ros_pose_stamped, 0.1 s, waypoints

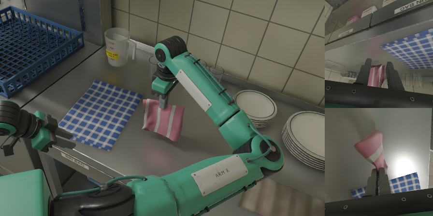R 491 -504 177, 0 0 -100, -70 72 0, 3. L 455 -192 120, 8 -69 -72, 99 10 1, 31. Camera -153 -229 831, 66 -28 -69, -31 -95 9
right_pose: {position: {x: 0.4907, y: -0.5037, z: 0.1770}, orientation: {x: 0.376, y: -0.927, z: -0.002, w: 0.000}}
right_gripper: {position: 0.0033}
left_pose: {position: {x: 0.4545, y: -0.1922, z: 0.1199}, orientation: {x: 0.623, y: 0.688, z: -0.247, w: 0.279}}
left_gripper: {position: 0.0306}

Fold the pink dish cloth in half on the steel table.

right_pose: {position: {x: 0.4350, y: -0.4633, z: 0.1770}, orientation: {x: 0.375, y: -0.926, z: -0.043, w: 0.019}}
right_gripper: {position: 0.0023}
left_pose: {position: {x: 0.4542, y: -0.1921, z: 0.1194}, orientation: {x: 0.624, y: 0.686, z: -0.247, w: 0.281}}
